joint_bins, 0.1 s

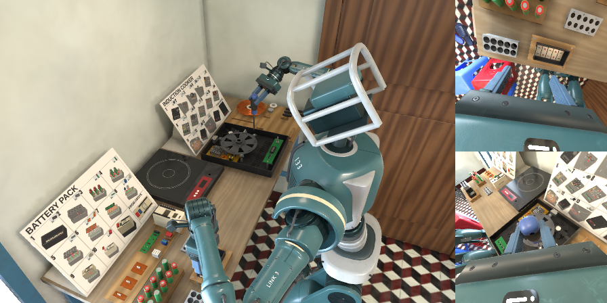R joints 75 91 -73 83 -38 71 -73, 452 -454 1041, 44 70 -57, 84 -54 -1, 32. L joints 63 81 -54 134 -86 99 52, 312 312 970, 0 -1 -100, 1 -100 1, 80. Torso joints 371. Base. Camera -23 805 1856, 34 -69 -64, -91 -41 -4

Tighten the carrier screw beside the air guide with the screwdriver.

145 113 113 104 129 157 107 0 132 128 126 128 129 128 128 185 127 128 128 128
